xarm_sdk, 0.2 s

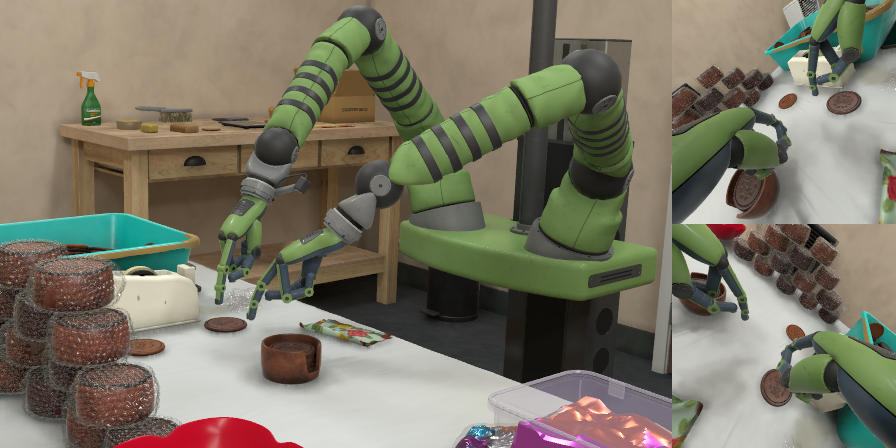R 728 -28 75, -9 -1 -100, 98 15 -9, 0, tips 35 91 108, 30 119 144, 5 30 68. L 754 162 65, 4 -3 -100, -85 53 -5, 0, tips 35 -91 108, 30 -119 144, 6 -30 68. Camera 1652 1312 502, -63 -75 -19, -77 64 3
right.set_servo_cartesian([727.5, -27.9, 75.2, -174.7, -0.2, 98.5])
right.set_gripper_position(0)
right.move_thumb(35.0, 90.9, 108.4)
right.move_index(29.7, 119.2, 143.9)
right.move_middle(5.3, 30.3, 68.1)
left.set_servo_cartesian([753.5, 162.4, 65.2, -177.1, -0.3, -121.9])
left.set_gripper_position(0)
left.move_thumb(35.2, -91.2, 108.4)
left.move_index(29.7, -119.0, 143.7)
left.move_middle(5.8, -30.2, 67.5)

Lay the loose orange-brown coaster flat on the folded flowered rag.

right.set_servo_cartesian([779.4, -38.5, 64.6, -174.5, 0.0, 88.5])
right.move_thumb(35.0, 90.8, 108.3)
right.move_index(29.6, 118.7, 144.1)
right.move_middle(5.3, 30.3, 68.0)
left.set_servo_cartesian([821.6, 139.2, 48.9, -172.9, 0.1, -125.4])
left.move_thumb(35.1, -91.3, 108.2)
left.move_index(29.7, -118.5, 143.3)
left.move_middle(5.9, -30.2, 67.4)
